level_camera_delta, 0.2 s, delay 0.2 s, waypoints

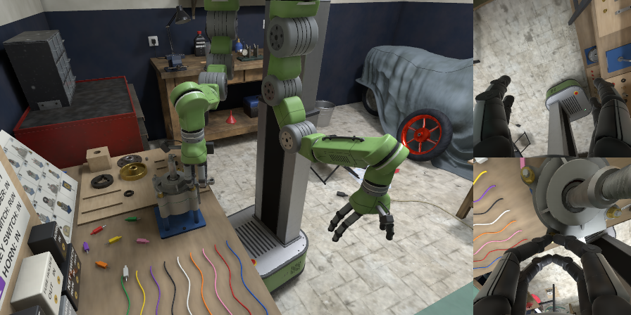R -118 481 641, 0 100 0, -2 0 100, 0, tips 19 -6 145, 18 9 146, -18 6 144, -18 -6 144. L 340 575 536, 0 100 0, -100 0 -3, 126, tips 18 74 147, 18 -74 147, -18 -74 147, -18 74 147. Base. Camera 645, 0 52 85, 100 1 0

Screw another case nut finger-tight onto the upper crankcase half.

R495502486500599500500t500502499i500495498m500498500r500503500 L500500500501500500500 B500500500
